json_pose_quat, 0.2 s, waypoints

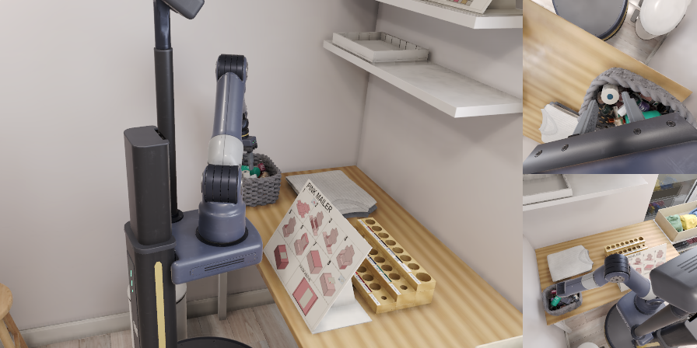R 324 400 165, 12 -13 -98, -57 80 -18, 45. Base. Camera -482 -1271 1034, 42 80 -44, 89 -45 4
{"arm": {"position": [0.324, 0.400, 0.165], "rotation": [0.038, -0.307, 0.948, -0.081], "gripper": 0.045}, "base": [0.000, 0.000, 0.000]}

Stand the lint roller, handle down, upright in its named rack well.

{"arm": {"position": [0.326, 0.400, 0.159], "gripper": 0.048}}
